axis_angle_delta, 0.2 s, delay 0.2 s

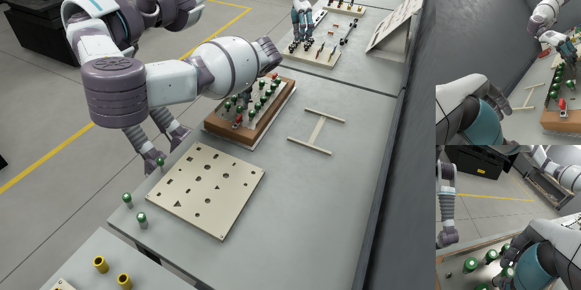R 507 66 953, 0 2 -100, -64 77 2, 14, tips 22 39 153, 33 72 155, 9 73 154. L 523 484 1029, 29 -29 -91, -64 65 -41, 50, tips 21 -23 154, 30 -93 154, 6 -93 154. Base. Camera 925 -699 1567, -41 57 -71, 82 58 0

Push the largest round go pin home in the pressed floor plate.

right position: 0.0 0.0 -0.4; rotation: 0.79 -0.56 0.25 0.1; gripper: 0.0; thumb: 0.1 1.7 -0.5; index: -0.2 -0.9 -0.3; middle: 0.0 -0.9 -0.3
left position: 0.0 0.0 0.0; gripper: 4.9; thumb: 0.0 0.0 0.0
base: 0.0 0.0 0.0
